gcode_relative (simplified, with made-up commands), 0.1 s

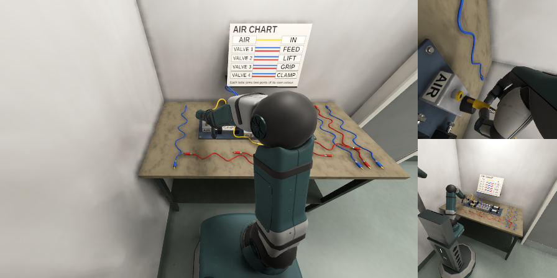R 650 176 955, 72 -33 -61, 42 91 0, 2, tips 18 33 107, 19 55 109, 6 45 62. Base. Head 0 49. Camera 18 172 1473, 66 0 -75, -1 -100 0

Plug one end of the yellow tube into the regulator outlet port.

G91 G1 X0.9 Y1.4 Z-4.9 A0.0 B0.0 C0.0 S0.0
